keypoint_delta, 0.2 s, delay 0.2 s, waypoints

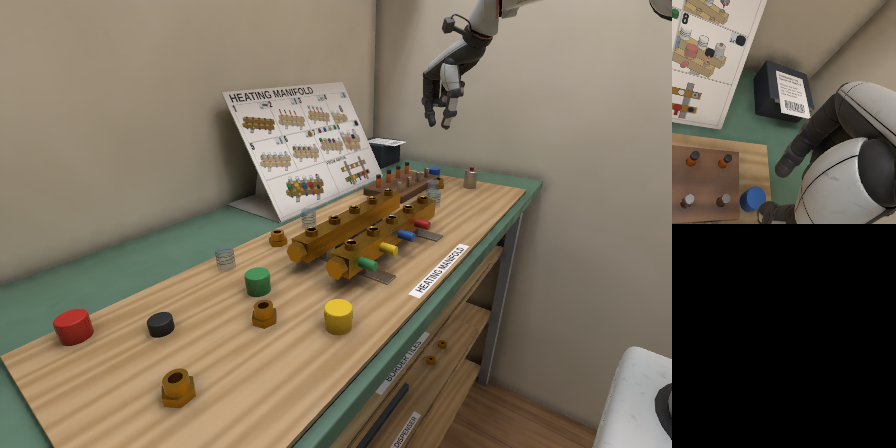R 263 143 974, 0 100 -2, -40 2 92, 16, tips 22 39 177, 22 92 178, 9 62 106, -14 57 94, -30 55 85. Base. Camera 321, -1 41 91, 100 2 0

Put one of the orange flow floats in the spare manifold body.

R439541531495502507501500500t500503499i500498500m500500500r499499500l500500500 B500500500
